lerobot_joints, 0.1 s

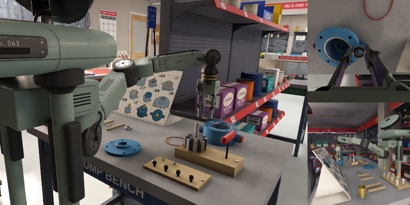R joints -26 114 86 73 -112 -100 -50, 788 -135 109, 0 0 -100, 0 100 0, 33. Torso joints 594. Base. Camera -161 -561 399, 78 58 -24, 61 -79 3
{"j1.pos": -26.1, "j2.pos": 113.9, "j3.pos": 86.5, "j4.pos": 73.3, "j5.pos": -112.3, "j6.pos": -100.0, "j7.pos": -49.7, "grip.pos": 27, "t1.pos": 593.6, "forward.pos": 0.0, "left.pos": 0.0, "turn_left.pos": 0.0}

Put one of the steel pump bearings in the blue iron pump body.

{"j1.pos": -20.0, "j2.pos": 113.9, "j3.pos": 88.4, "j4.pos": 69.0, "j5.pos": -111.9, "j6.pos": -99.5, "j7.pos": -51.0, "grip.pos": 20, "t1.pos": 594.3, "forward.pos": 0.1, "left.pos": 0.0, "turn_left.pos": 0.0}
